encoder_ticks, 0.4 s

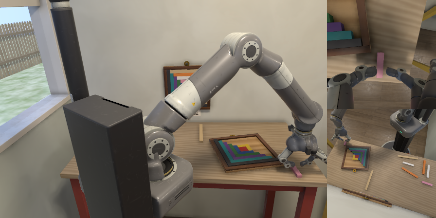R joints 26 47 -5 90 6 42 -3, 629 -297 887, 16 2 -99, 63 -77 9, 21, tips 0 -23 158, 30 124 157, 0 21 161, -30 125 157. Torso joints 804. Base. Camera -383 -481 1573, 66 63 -40, 67 -74 -6
2347,2587,1987,3076,2116,2524,2008,21,0,-23,158,30,124,157,0,21,161,-30,125,157,804,0,0,2048

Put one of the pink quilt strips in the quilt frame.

2348,2607,1991,3073,2126,2503,2012,21,0,-23,158,30,124,157,0,21,161,-30,125,157,804,0,0,2048
